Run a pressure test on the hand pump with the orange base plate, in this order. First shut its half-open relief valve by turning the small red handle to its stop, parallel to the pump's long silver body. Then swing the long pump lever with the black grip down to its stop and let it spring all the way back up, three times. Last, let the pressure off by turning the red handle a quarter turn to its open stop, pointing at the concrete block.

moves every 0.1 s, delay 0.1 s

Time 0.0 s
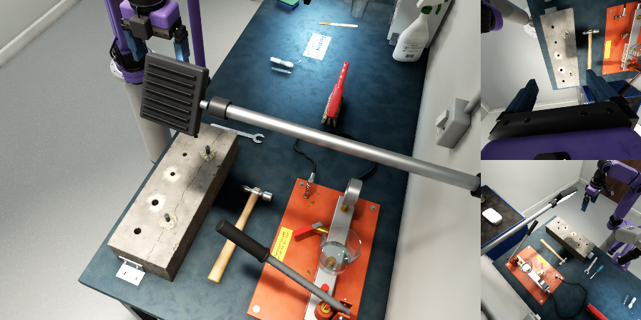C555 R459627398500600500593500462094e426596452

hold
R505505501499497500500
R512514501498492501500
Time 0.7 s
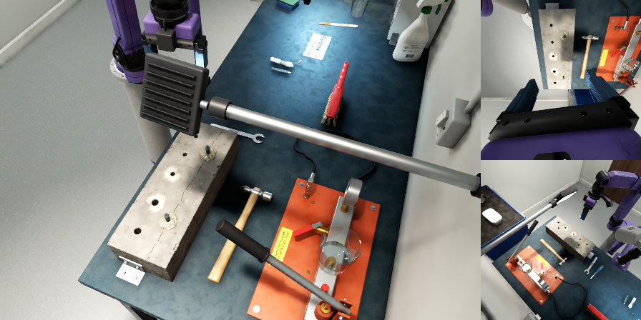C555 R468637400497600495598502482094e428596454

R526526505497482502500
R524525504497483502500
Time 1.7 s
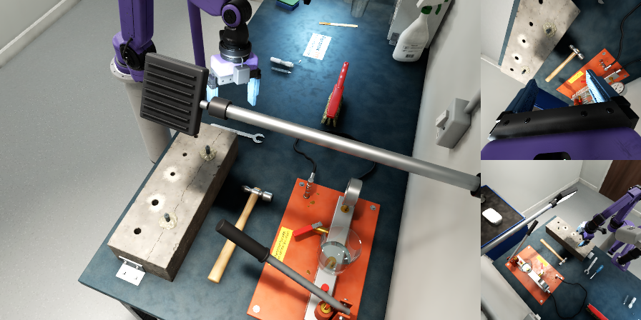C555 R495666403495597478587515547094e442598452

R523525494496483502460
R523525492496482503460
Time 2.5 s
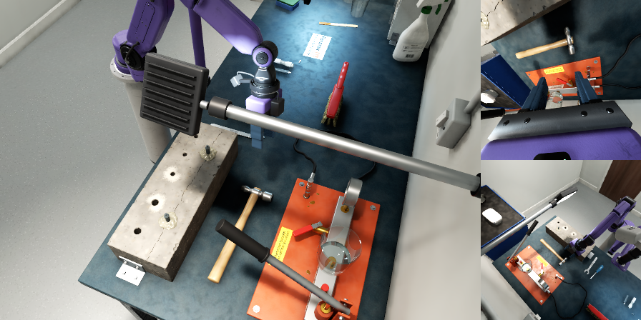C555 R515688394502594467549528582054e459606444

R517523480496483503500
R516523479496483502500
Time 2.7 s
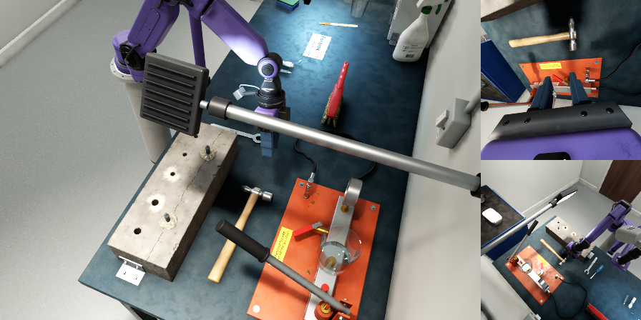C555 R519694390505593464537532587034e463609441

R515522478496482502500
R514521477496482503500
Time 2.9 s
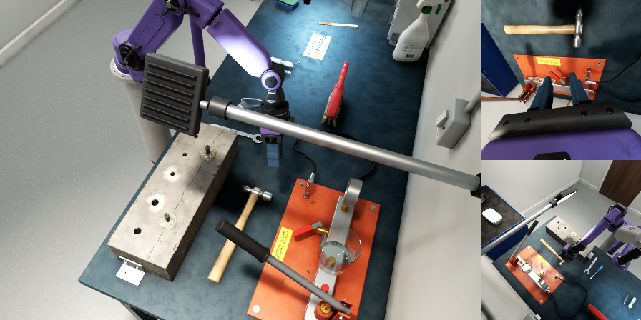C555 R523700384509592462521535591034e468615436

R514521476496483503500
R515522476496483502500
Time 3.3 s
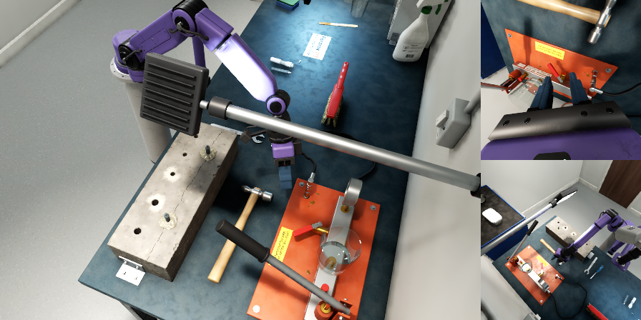C555 R529709375514591460498540591034e472622431

R515521477497483502500
R515520477497484503500
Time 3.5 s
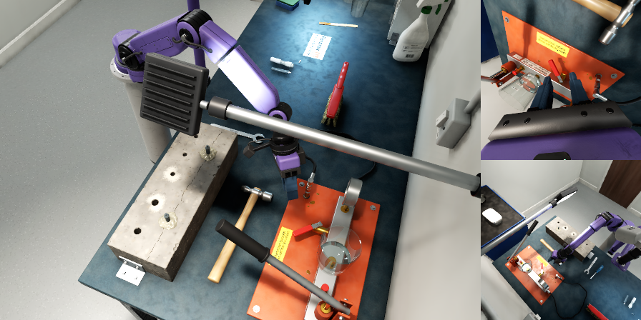C555 R532713369518590460485543589034e474627427

R514517480497486502500
R512514484497488501500
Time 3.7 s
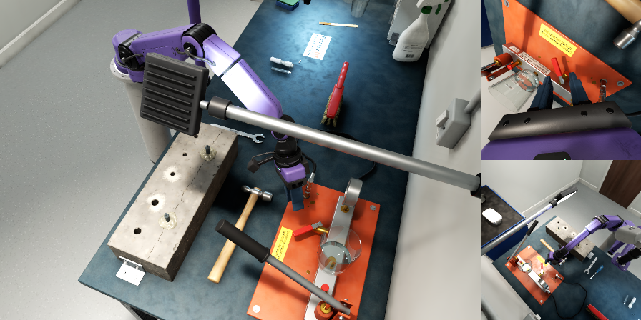C555 R536718364521589461471544585034e477635422

R507510489498492501500
R503504496
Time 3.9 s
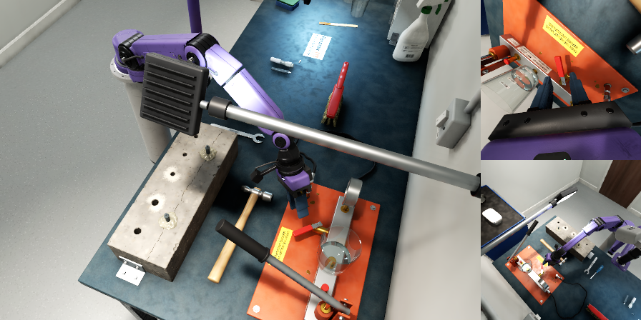C555 R538721361523589461465545582034e478639420

hold
hold
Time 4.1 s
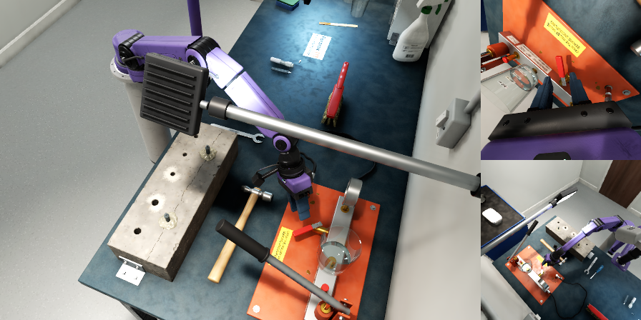C555 R538721361523589461465545582034e478639420

R501502499
R503512495
R505522491
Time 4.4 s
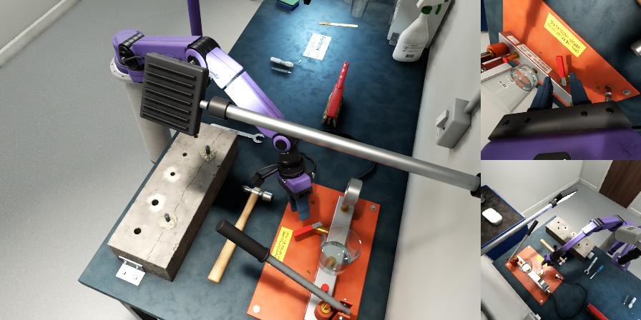C555 R539722360524589461465546582034e479642420

R507526488
R508526489
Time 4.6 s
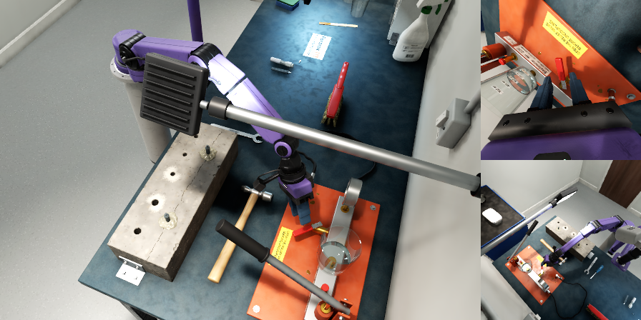C555 R540728358523589461465545582034e481648418

R506522491
R504515493500500499476
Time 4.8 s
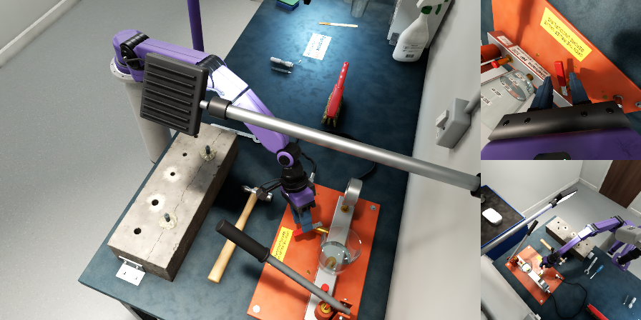C555 R541732356523589461465545582034e481652417

R503508496
R501503498
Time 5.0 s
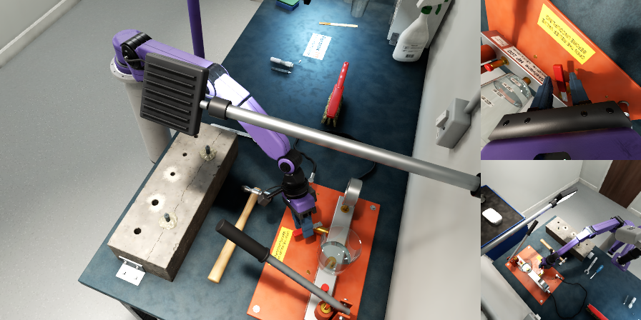C555 R542736355524589461465545582034e482656416

hold
hold
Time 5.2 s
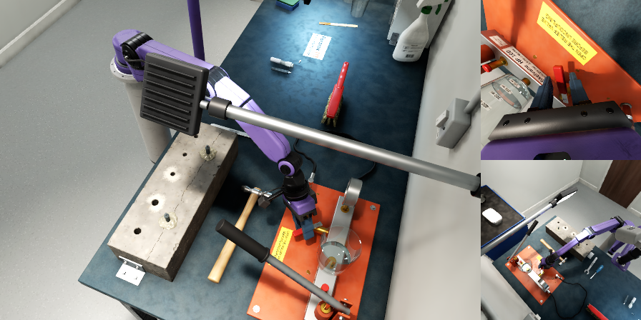C555 R543736354524589461465545582018e482657416

hold
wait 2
R501500498498496502500
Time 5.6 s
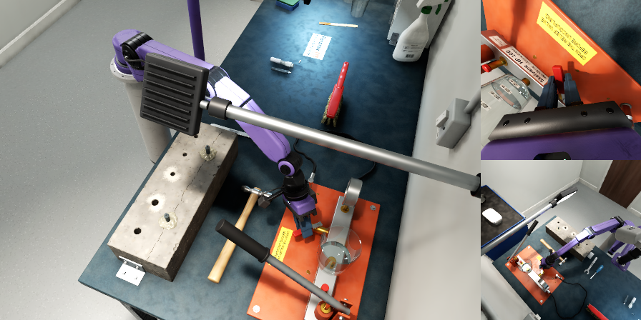C555 R543736354524589461465545582018e482657416

R502500495496492503500
R503500494495488505500
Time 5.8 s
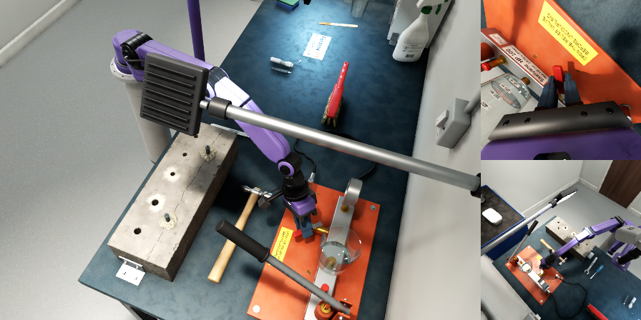C555 R543736353525588461460546579018e482658416

R504500493494487506500
R504499492492486506500
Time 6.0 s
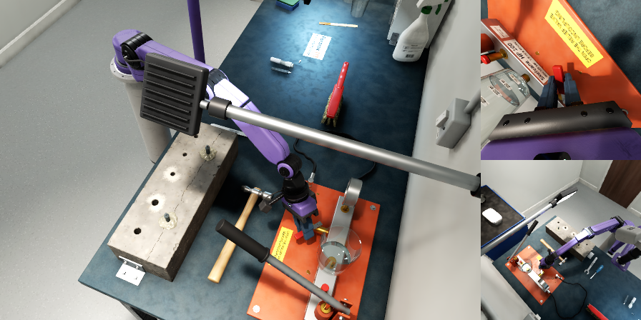C555 R543736353526588461453547574018e482658415

R505499492492486506500
R505499492492487507500
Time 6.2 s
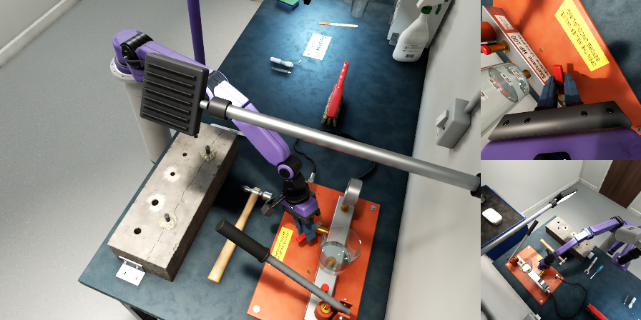C555 R544736351528587460444549567018e482660415

R506500492492487507500
R506500493492486506500
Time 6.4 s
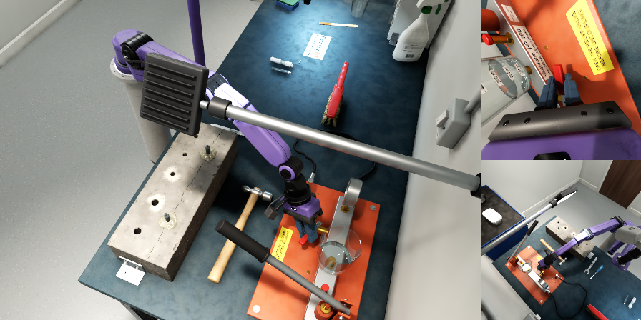C555 R546736350528586458433549556019e482663415

R506500493492487506500
R506500494492487507500
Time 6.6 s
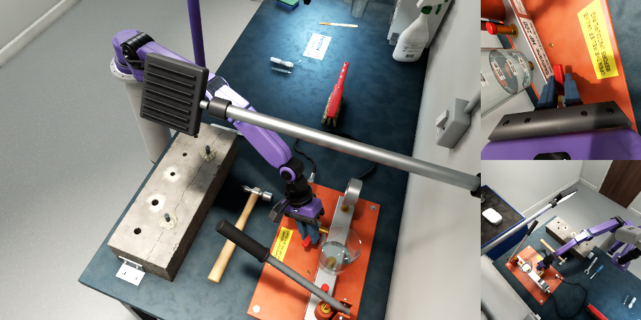C555 R547736349529586458426548546019e483664415

R506500494491487507500
R505500495492489506500
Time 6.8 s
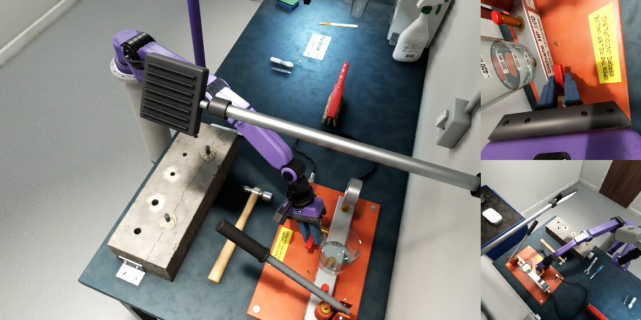C555 R548737348530585457420547537019e483666415

R504500496494492505500
hold
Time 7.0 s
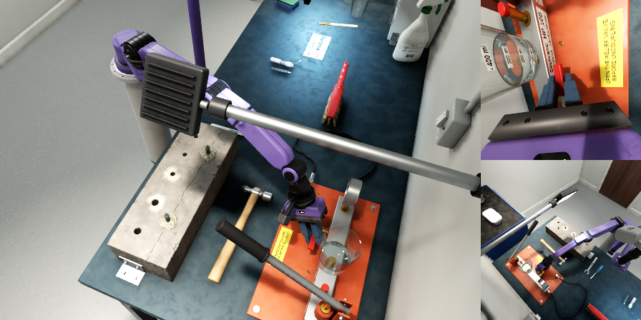C555 R549737348530585456418546533018e483667415

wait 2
R503500497496496502516
hold
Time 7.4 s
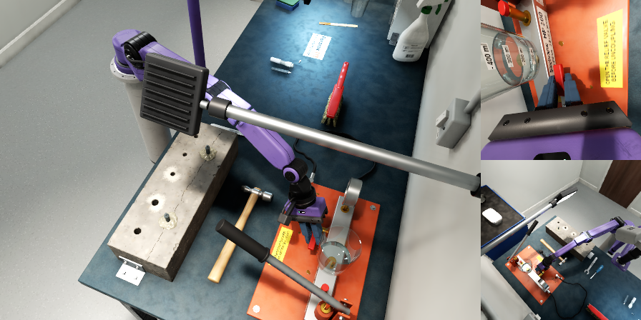C555 R549737348529585456417545533018e484668415

hold
hold
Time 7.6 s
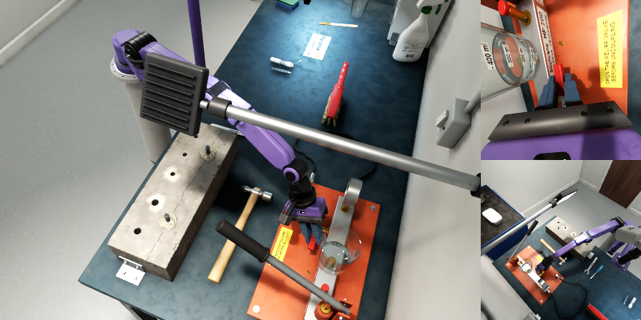C555 R549737348529585457417545532018e484668415

hold
hold
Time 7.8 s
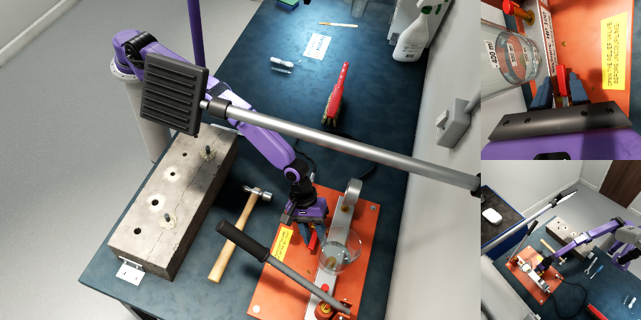C555 R549736347529584455416545529034e484669416

R498495503500500500500
R494484508500502499500
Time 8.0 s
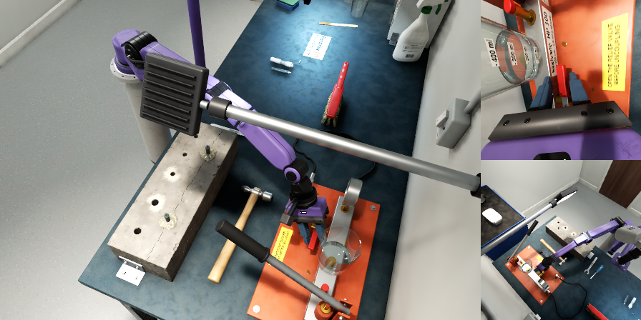C555 R549736348529584455415545528034e484667416

R489474511500503500500
R484468511499503503500
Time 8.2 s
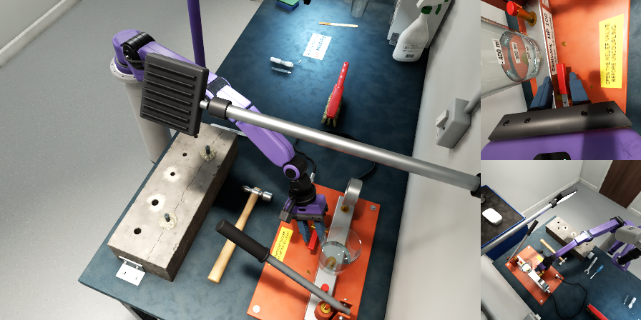C555 R548733349529584454416545530034e483662416

R481467504497502508500
R479471496495500513500
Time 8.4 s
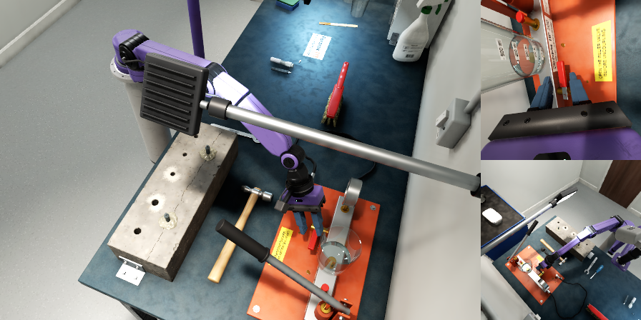C555 R545726351527584453416544531034e481653417

R479474491493499516500
R480473490492499516500
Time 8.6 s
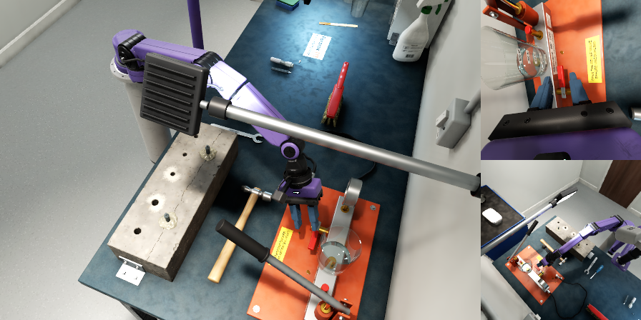C555 R539718350517584448411535529034e480646419

R480472490493500516500
R479473490493500516500
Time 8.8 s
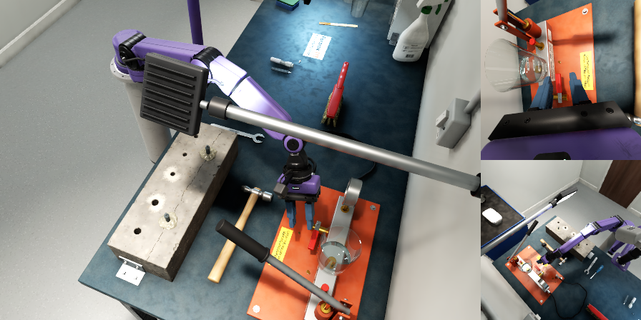C555 R536714349509583445408528526034e480645419

R480473490492499517466
R480473490492499517500
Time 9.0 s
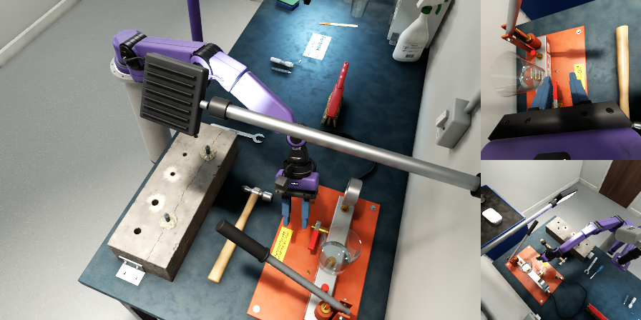C555 R531708346500580440405518525034e480643420

R480473489493500516500
R481473489493500516500
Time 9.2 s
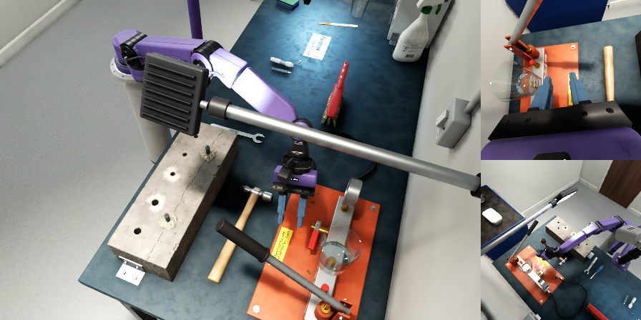C555 R526700343488574434403505523013e481642421

R482473490492499516500
R482471490492499516500
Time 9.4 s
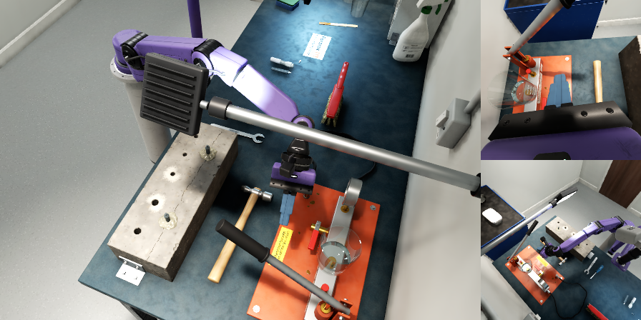C555 R522694341479569430403494523000e481641421

R482471490493499516500
R482471490493499516500
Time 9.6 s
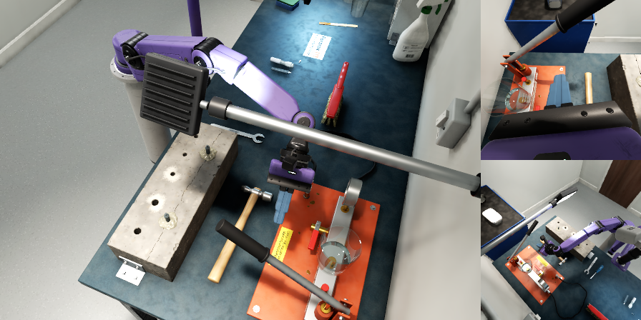C555 R518689339474563427404486523000e481641422

R482472490492499516500
R482472490492500516500
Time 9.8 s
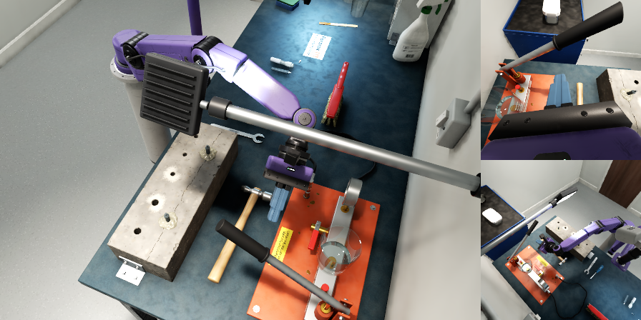C555 R514683337467556424406476523000e481640422

R482472491493500516500
R482472491493499516500
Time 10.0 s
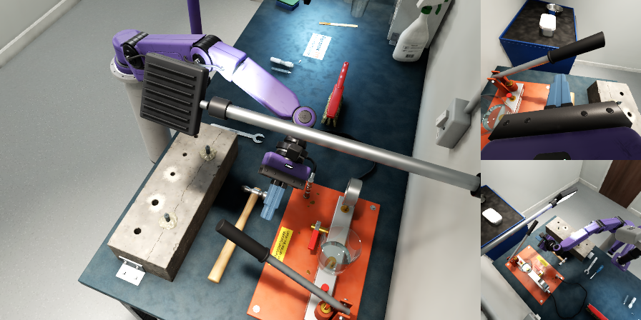C555 R510675334460544420410463525000e480639422

R481471489492499516500
R481470486492499516500
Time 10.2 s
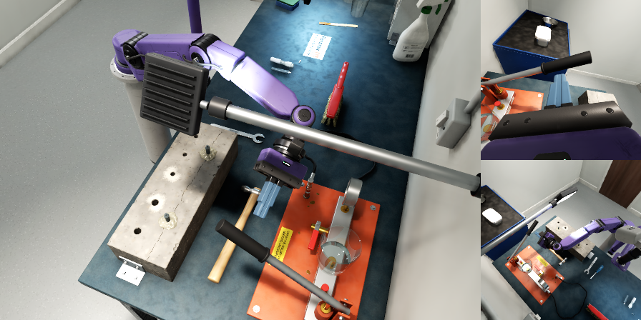C555 R507670333456537418414456526000e480638421

R481476480494499513500
R480487471496500507500
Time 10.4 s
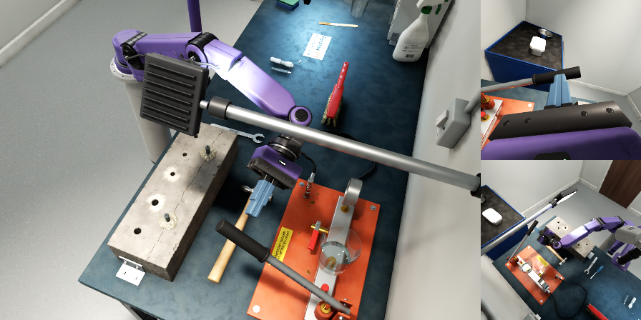C555 R503664330453526416420448528000e478637421

R483496469498500503500
R488500473
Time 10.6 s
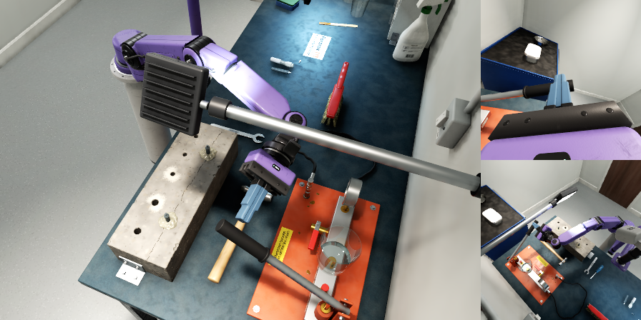C555 R498660324452521415423444530000e476639417

R493501482
hold
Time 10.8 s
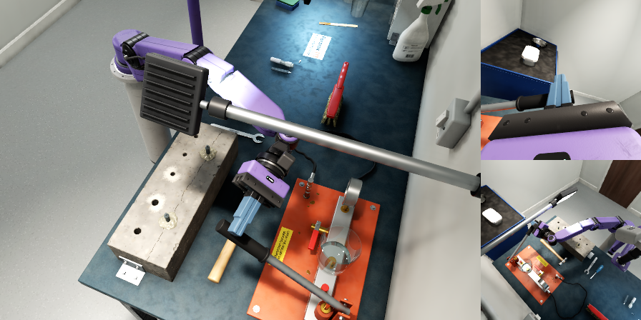C555 R495660316452520415423443530000e475644413

R500500499
hold
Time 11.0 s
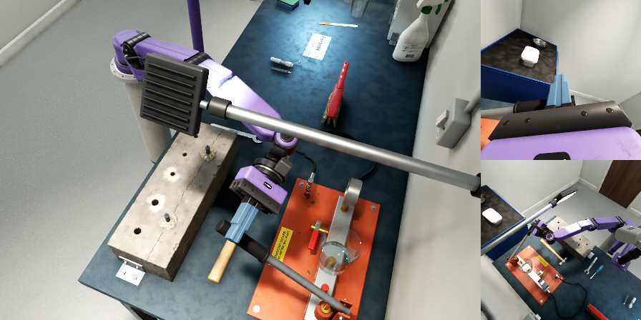C555 R494660315452520415423443530000e475645413

hold
R496508502500500499500
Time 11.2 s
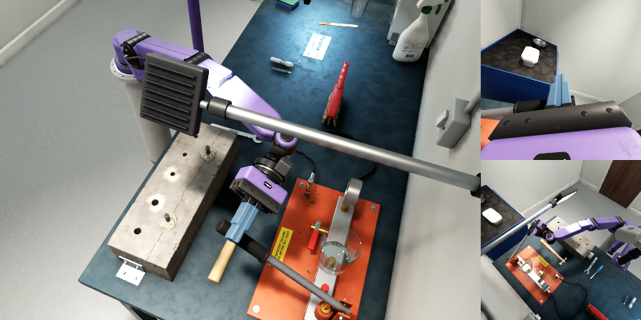C555 R494660315452520415423443530000e475645413

R490517504499500497500
R483527507496500492500
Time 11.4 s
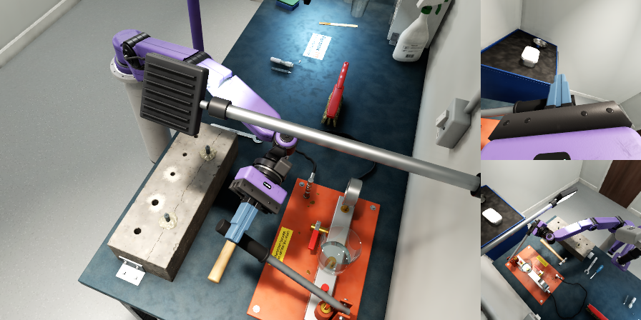C555 R493663316452520415423444530000e473642413

R478536510495500487500
R477544510494500484500
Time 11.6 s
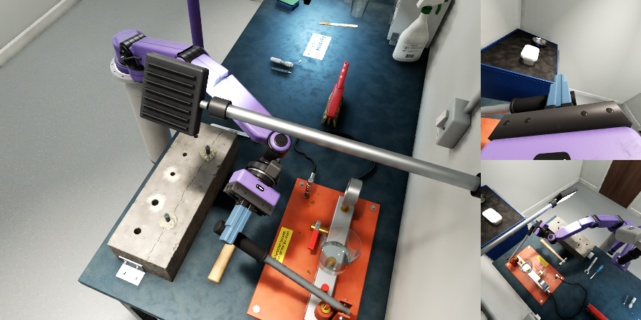C555 R489669318454521414419451532000e469637414

R478549509493501482500
R481552507494501482500
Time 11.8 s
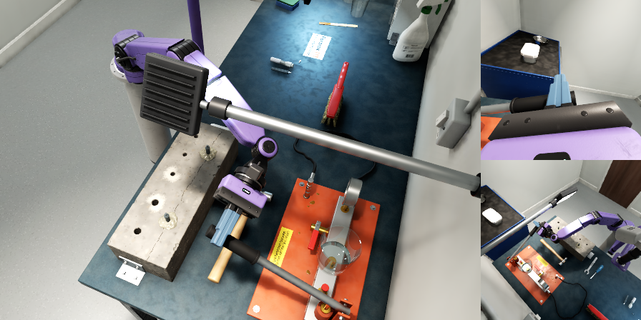C555 R485676319456521413415460533000e467636413

R484554506494500483500
R489551505494500484500
